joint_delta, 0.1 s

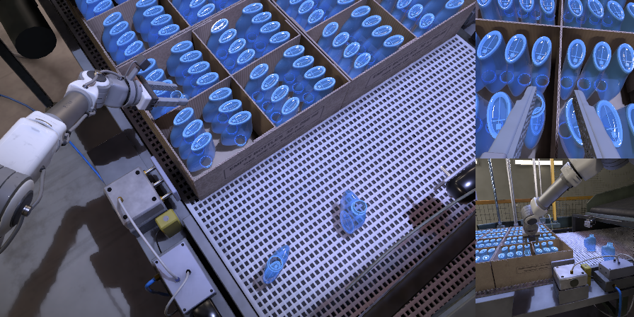R joints -26 67 24 64 -89 41 -83, 685 389 787, 72 0 -69, 0 -100 0, 44. Torso joints 204. Camera 511 -175 1622, 22 36 -91, 82 -57 -2

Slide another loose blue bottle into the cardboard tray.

R573423503637463456533508 T502
